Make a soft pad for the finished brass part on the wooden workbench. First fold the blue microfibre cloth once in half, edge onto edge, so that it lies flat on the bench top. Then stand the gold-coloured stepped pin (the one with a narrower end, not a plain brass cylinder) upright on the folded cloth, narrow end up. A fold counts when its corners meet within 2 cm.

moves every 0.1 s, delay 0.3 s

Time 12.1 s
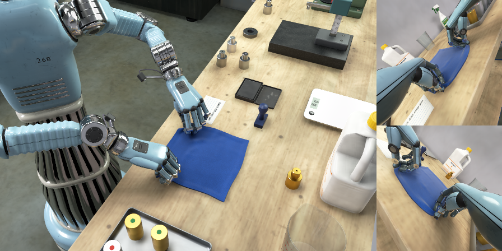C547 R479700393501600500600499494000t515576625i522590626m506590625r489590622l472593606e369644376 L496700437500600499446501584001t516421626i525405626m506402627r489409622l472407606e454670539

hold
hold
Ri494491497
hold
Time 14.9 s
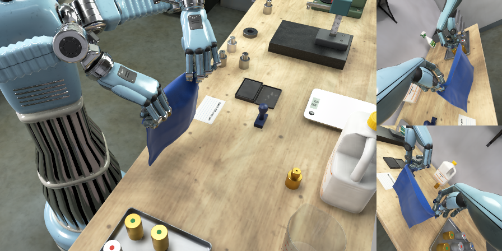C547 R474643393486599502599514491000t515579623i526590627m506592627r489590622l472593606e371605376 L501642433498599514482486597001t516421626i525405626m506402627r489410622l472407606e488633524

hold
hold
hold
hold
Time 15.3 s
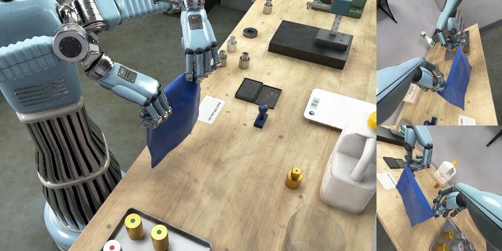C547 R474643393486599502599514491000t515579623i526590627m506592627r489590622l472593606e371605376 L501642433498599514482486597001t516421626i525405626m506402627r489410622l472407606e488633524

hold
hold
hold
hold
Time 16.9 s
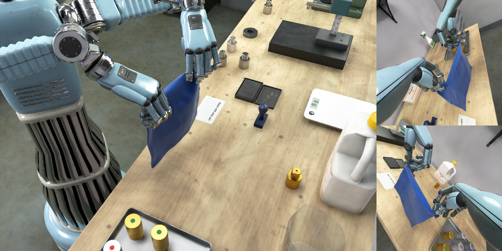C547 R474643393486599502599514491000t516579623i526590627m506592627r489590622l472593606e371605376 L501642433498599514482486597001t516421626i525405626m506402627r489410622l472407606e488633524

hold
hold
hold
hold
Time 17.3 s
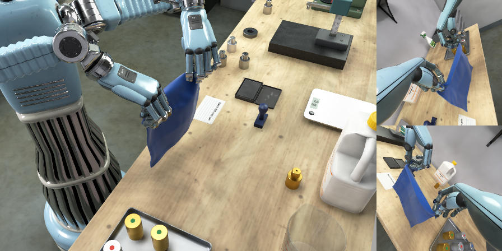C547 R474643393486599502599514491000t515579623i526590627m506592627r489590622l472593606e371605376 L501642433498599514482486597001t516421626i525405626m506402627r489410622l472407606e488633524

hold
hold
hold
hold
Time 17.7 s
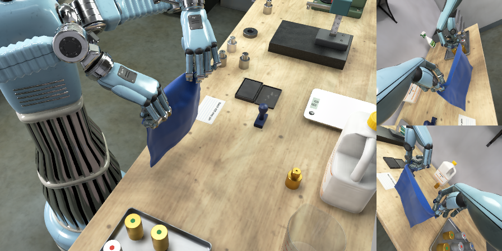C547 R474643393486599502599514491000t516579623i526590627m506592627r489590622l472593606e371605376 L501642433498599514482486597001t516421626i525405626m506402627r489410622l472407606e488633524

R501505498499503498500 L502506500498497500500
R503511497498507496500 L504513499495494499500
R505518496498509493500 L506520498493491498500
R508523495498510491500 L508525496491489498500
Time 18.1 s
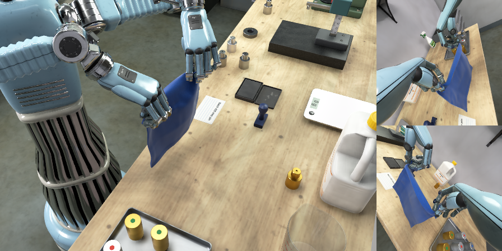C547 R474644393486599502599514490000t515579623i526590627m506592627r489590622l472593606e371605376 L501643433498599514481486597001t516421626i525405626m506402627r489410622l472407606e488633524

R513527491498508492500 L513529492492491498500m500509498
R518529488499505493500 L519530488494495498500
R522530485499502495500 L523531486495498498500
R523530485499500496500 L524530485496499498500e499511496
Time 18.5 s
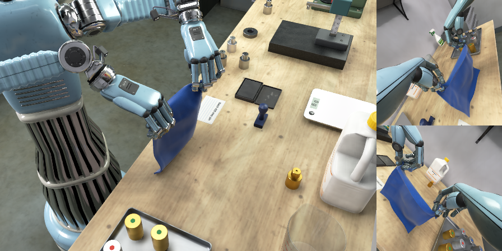C547 R478652391497600500597503476000t515580623i526589627m506592627r489590622l472593606e370609375 L504652431499600503468497595001t516420626i525405626m506402627r489410622l472407606e483641529

R523529484499500496500 L523529484496500498500e501509494
R523529484499500496500 L523529484496500498500
R523530484499500497500 L523530484
R522528484498500497500 L523528485497500499500
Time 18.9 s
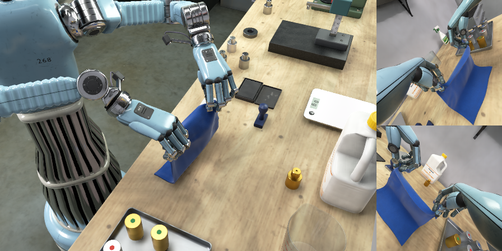C547 R488665384504600499596496473000t515580623i526589627m506592627r489590622l472593606e375618376 L514665424501600497465504594001t516420626i525405626m506401627r489410622l472407606e482647529

R518523487499500497500 L519523488497500499500
R513516491499500497500 L513517492497499498500
R507508495 L506509496
R502502499
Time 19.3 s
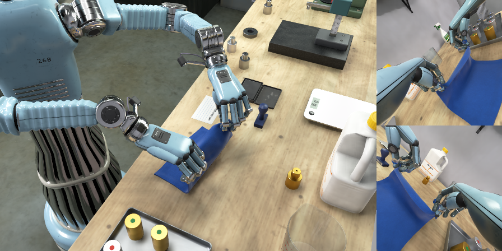C547 R498678377507600498596492473000t515580623i526589627m506592627r489590622l472593606e382627381 L525678417502600492466508594001t516420626i525405626m506401628r489410622l472407606e484652524

hold
hold
R491502507500502500500 L494501506501502500500
R483504514501503501500 L488504513502503501500
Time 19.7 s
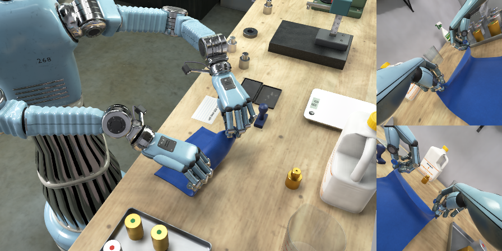C547 R501681376509600497596490474000t515580623i526589627m506592627r489590622l472593606e385631384 L527681416504599490465510593001t516420626i525405626m506401628r489410622l472407606e484654522

R477506519501503502500 L482506518503503501500
R475510521501503503500 L480510519504503501500
R476514519502502504500e488509493 L481514518504503501500
R479518516502501505500 L483517516504502502500
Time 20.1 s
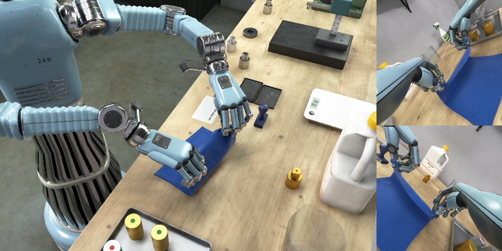C547 R496682379508600497595491470000t515580623i526589627m506592627r489590622l472593606e382631381 L524682420503600492467508594001t516420626i525405626m506401628r489410622l472407606e482654525

R484518512502501504500 L486517512504501502500
R489515509501501504500 L490515508503501501500
R494509504 L495509504
hold
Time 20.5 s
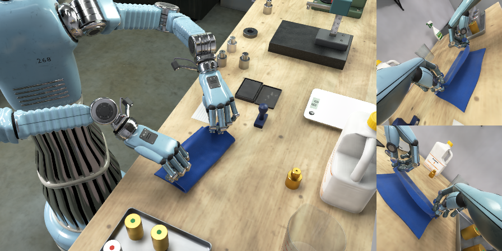C547 R486689388503600499594497467000t515580623i526589627m506592627r489590622l472593606e376635378 L516689427501600498470502596001t516420626i525405626m506401628r489410622l472407606e476655531

R499500500
hold
Rt502511497 Li497512497m500509497r500499500l500499500
Rt502506501i497497498m500501499r500506500l500505501 Lt501487495i498505498m500504498r500494500l500494501
Rt501495504i499510500m500512500r500511501l500514501 Lt501502500i499493501m500494500r500489501l499488501
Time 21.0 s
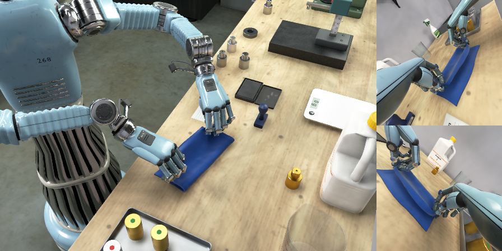C547 R484692389501600500594499467000t515580623i526589627m506592627r489590622l472593606e376637378 L514692429500600500471500596001t516420626i525405626m506401628r489410622l472407606e474656533

Rt501487503i499519500m500518500r500517500l500519500 Lt501510501i500485501m500487500r500484500l500484501
Rt501485501i500521499m500516500l500515499 Lt501512501i500484501m500487500r500488500l500488500
Ri499515500m500510500r500512499l501510499 Lt500510500m500491500r500488499l501489499
Rt500497500i500506500 Lt499507501i500496500m500497500
hold
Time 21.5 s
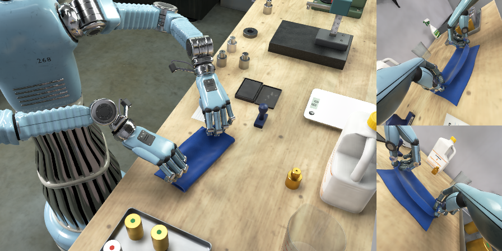C547 R484692389500600500594499467009t516575627i525599627m506603627r489601623l472606607e376636378 L514692429500600500471500596009t517422626i524397627m507396627r489399623l472396608e474656533

Ri500499500 Lt499505501i500501500
Lt500501498
Lt501498497
hold
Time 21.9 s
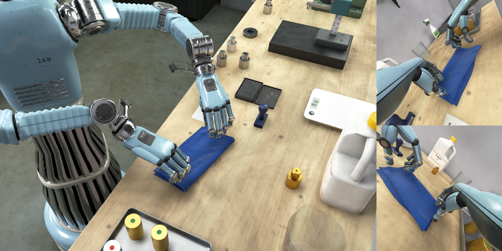C547 R484692389500600500594499467031t516566627i525613627m506612627r489612622l473616606e376636378 L514692429500600500471500596031t516434629i525387628m507387627r489387622l473385607e474656533

hold
hold
hold
R499488500 L499489500500498500500t500507501i500495500m500495500r500494500l500494500
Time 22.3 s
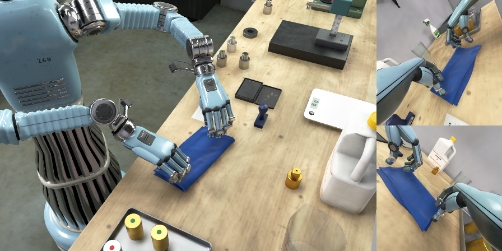C547 R484692389500600500594499467030t516566627i525613627m506613627r489613622l473616606e376636378 L514692429500600500471500596031t516435627i525388628m507387627r489387622l473385607e474656533

R498475499 L501476499500497500500t499516502i500485500m500485500r500485500l500484500
R494464496500501500500 L506466494498494498500
R488460492500503500500 L513463488497490497500m500491500
R481460487500505500500 L521470481496487497500l500498499
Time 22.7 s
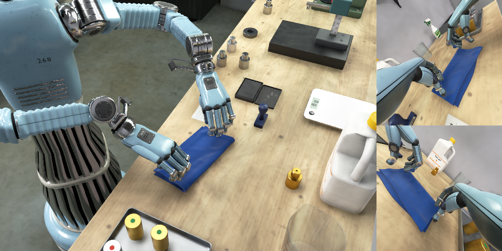C547 R484688389501600500594499467030t516566627i525612627m506613627r489613622l473616606e376635378 L514689429500600500469500595035t517437627i525385628m507385627r489384622l473381607e475656533

R475464482501506500500 L528479475496485496500
R470471478501507501500 L532490472496484496500
R467475476500509501500e474488490 L534497470495483496500
R466476476500509500500e472488491 L535499469494483495500
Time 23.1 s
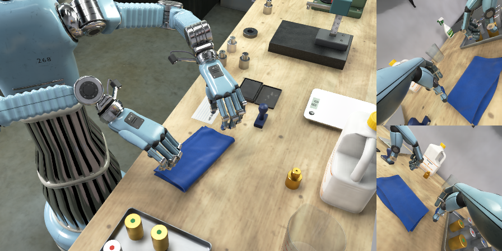C547 R477672385501600500592499462030t516566627i525612627m506613627r489613622l473616606e371625374 L522675422504600495454506589060t516449628i525373628m507373628r489372622l472369606e480652529

R466477476500509500500e470486492 L535500469495484495500
R466477476500509501500 L535500470495484495500
R468478477501508501500 L535501470495484495500
R474482482501507501500 L536503469495484495500
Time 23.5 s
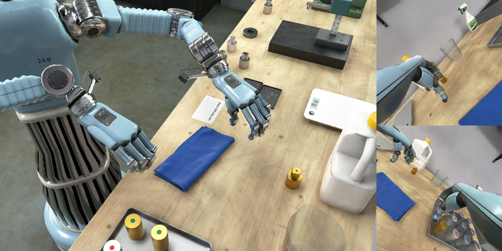C547 R463660374502600500587498450030t516566627i525612627m506613627r489613622l473616606e359618369 L538673409512599490434515574060t516449628i525373628m507373628r489372622l472369606e489652515

R481488487500505501500 L537505469495485495500
R490494492500503501500 L536511471496488496500
L532515475497491497500
R499499500 L524516482498495497500
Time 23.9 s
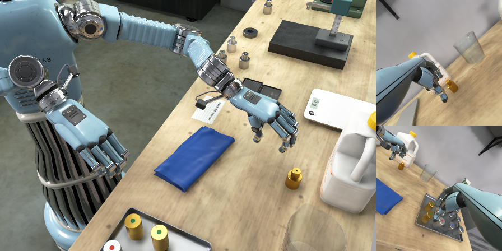C547 R451652365501600500580499440030t516566627i525612627m506613627r489613622l473616606e347612367 L554674395520597488419524554060t516449628i525373628m507373628r489372622l472369606e494657496

R499500501 L516514489499498498500
L508508495
hold
hold
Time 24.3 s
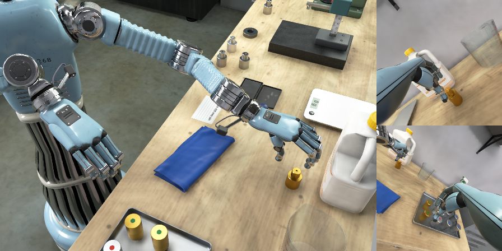C547 R449651364500600500579500439030t516566627i525612627m506613627r489613622l473616606e345611367 L568680386525596487414528543060t516449628i525373628m507373628r489372622l472369606e495662478

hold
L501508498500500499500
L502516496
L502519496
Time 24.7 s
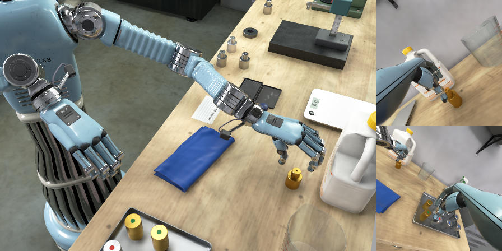C547 R449651364500600500579500439030t516566627i525612627m506613627r489613622l473616606e345611367 L569681385525596487414529543060t516449628i525373628m507373628r489372622l472369606e494662476

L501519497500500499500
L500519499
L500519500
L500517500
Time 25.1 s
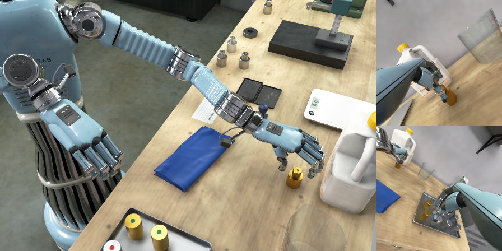C547 R449651364500600500579500439030t516566627i525612627m506613627r489613622l473616606e345611367 L570688384526596487415529543060t516449628i525373628m507373628r489372622l472369606e493665475

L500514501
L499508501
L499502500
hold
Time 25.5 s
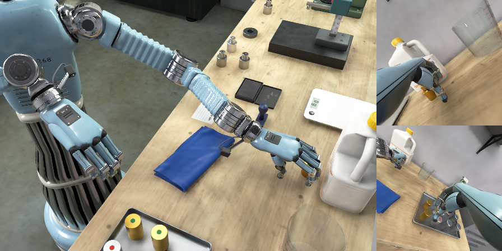C547 R449651364500600500579500439030t516566627i525612627m506613627r489613622l473616606e345611367 L570696384527596487415530543060t516449628i525373628m507373628r489372622l472369606e491669474

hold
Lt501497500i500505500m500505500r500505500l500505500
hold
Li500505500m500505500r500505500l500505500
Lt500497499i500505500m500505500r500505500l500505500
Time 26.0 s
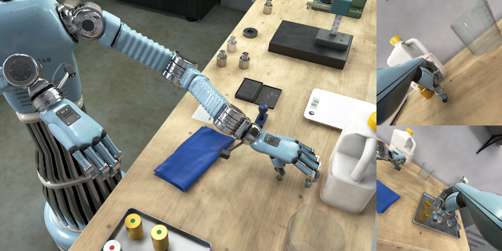C547 R449651364500600500579500439030t516566627i525612627m506613627r489613622l473616606e345611367 L570697384527595487415530543060t516449628i525373628m507373628r489372622l472369606e490670473

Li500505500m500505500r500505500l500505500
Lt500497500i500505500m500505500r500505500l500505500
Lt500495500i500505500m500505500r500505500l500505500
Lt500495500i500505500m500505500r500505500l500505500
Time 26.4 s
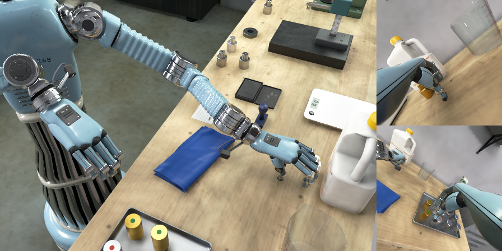C547 R449651364500600500579500439030t516566627i525612627m506613627r489613622l473616606e345611367 L570697384527595487415530543049t516445628i524380628m507380628r489379622l472377606e490670473

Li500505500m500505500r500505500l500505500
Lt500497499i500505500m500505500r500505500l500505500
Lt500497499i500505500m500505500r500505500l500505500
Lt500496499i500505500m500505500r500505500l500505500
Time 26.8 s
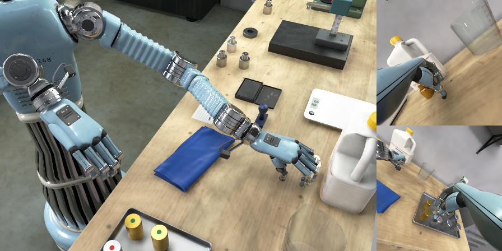C547 R449651364500600500579500439030t516566627i525612627m506613627r489613622l473616606e345611367 L570697384527595487415530543038t516440628i524386628m507386628r489386622l472383606e490670473

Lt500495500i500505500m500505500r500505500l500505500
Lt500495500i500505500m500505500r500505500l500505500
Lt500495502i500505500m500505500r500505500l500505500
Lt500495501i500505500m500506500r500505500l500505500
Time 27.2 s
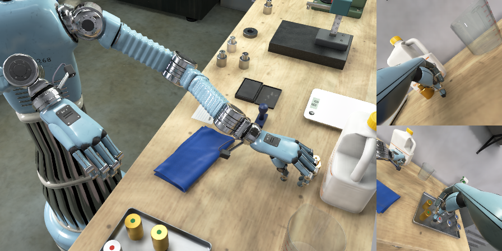C547 R449651364500600500579500439030t516566627i525612627m506613627r489613622l473616606e345611367 L570697384527595487415530543027t516436627i524392628m507392628r489392622l472389606e490670473

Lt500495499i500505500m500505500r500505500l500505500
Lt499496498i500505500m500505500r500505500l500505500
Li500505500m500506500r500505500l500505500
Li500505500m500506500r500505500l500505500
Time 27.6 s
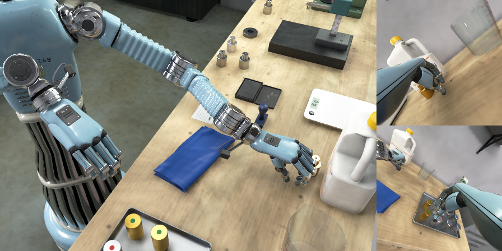C547 R449651364500600500579500439030t516566627i525612627m506613627r489613622l473616606e345611367 L570697384527595487415530543013t517428628i525398628m507399628r489398622l472396606e490670473

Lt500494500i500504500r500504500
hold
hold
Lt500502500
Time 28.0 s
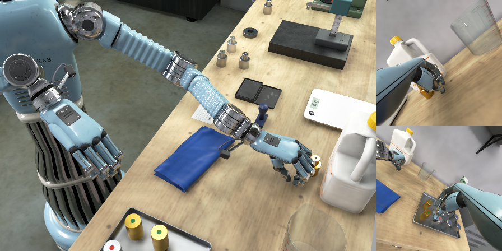C547 R449651364500600500579500439030t516566627i525612627m506613627r489613622l473616606e345611367 L570697384527595487415530543004t516426627i525405628m507406628r489404622l472402606e490670473

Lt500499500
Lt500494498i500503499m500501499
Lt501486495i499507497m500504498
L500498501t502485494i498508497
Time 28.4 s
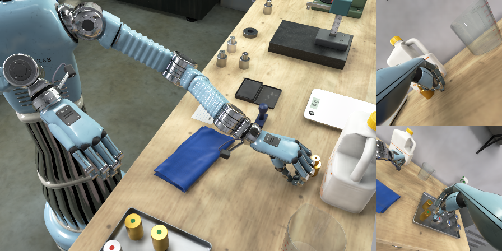C547 R449651364500600500579500439030t516566627i525612627m506613627r489613622l473616606e345611367 L570697384527595487415530543000t516421626i525406628m507407628r489406622l472403606e490670473

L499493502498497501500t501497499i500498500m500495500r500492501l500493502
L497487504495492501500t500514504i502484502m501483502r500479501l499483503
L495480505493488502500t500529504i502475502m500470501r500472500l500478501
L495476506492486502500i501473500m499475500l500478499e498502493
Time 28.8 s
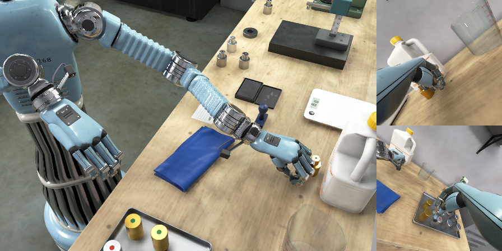C547 R449651364500600500579500439030t516566627i525612627m506613627r489613622l473616606e345611367 L570696384527595487414530542000t516415625i524408627m507407627r489406622l472403606e490670473

L495475506491485502500i499481499m499484499r500487499l501486498e498501491
L497479507490484503500t500507500l501491498
L502487508490484503500t500503499
L505495509491484502500t501501498l500498499
